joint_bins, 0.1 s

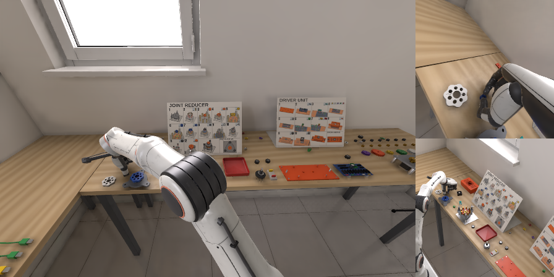R joints -46 35 72 -29 44 19, 617 542 5, 0 1 -100, 89 45 1, 2, tips 24 49 155, 26 82 157, 9 63 95, -14 58 85, -31 57 77. Torso joints 280. Base. Camera 30 154 585, 83 -4 -56, -5 -100 0

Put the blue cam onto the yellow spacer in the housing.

128 128 127 128 130 127 0 128 129 128 128 127 128 128 128 127 128 128 127 128 128 127 128 128 128 128
